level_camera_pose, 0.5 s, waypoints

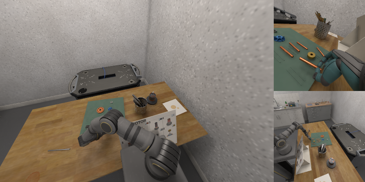R -251 781 316, -11 90 42, 94 -4 34, 0, tips 15 30 90, 16 46 92, 6 36 54. Base. Camera 818, 0 71 71, 100 0 0
R437695329489590542594496534000t500500500i500500500m500500500 B500500500

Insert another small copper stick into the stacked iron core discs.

R438692329490590543594495534000t501504497i501496497m500501499 B500501500
